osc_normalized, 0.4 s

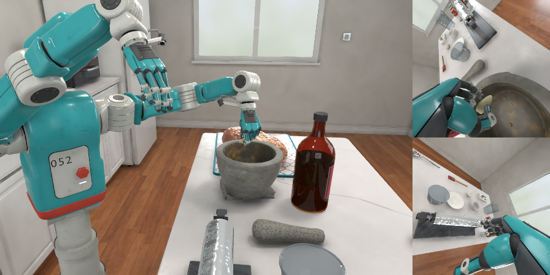R 375 76 371, 0 0 -100, 100 0 0, 63, tips 10 -8 81, 14 69 82, 3 70 83, -8 70 80, -19 69 68. L 256 418 176, -25 11 -96, -86 44 27, 5, tips 12 -19 72, 12 -39 73, 4 -29 43, -7 -27 39, -14 -27 35. Camera 815 -175 500, -72 59 -36, 63 77 0

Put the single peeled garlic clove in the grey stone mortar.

[0.001, 0.002, 0.000, 0.000, 0.000, 0.000, -1.00, 0.000, 0.000, 0.000, 0.000, 0.000, 0.000, 0.000, 0.000, 0.000, 0.000, 0.000, 0.000, 0.000, 0.000, 0.000, -0.104, 0.292, -0.099, 0.033, 0.065, 0.157, 1.00, -0.007, -0.003, -0.003, -0.003, 0.002, -0.009, 0.000, 0.000, 0.000, 0.001, -0.011, -0.004, 0.000, 0.000, 0.000]
